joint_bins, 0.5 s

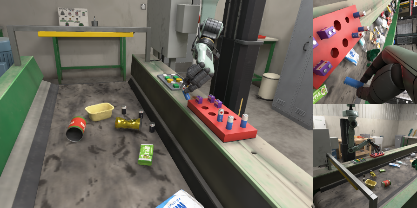R joints -65 -13 134 -15 -74 -41, 324 339 306, 64 -7 -76, 3 100 -7, 2, tips 20 41 149, 21 70 150, 8 54 76, -14 52 67. Torso joints 748. Base. Camera 681 1051 590, -30 -86 -41, -95 30 5

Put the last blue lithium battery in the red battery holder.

78 121 121 99 172 131 0 128 128 128 128 128 128 128 128 128 128 128 128 128 128 128 128
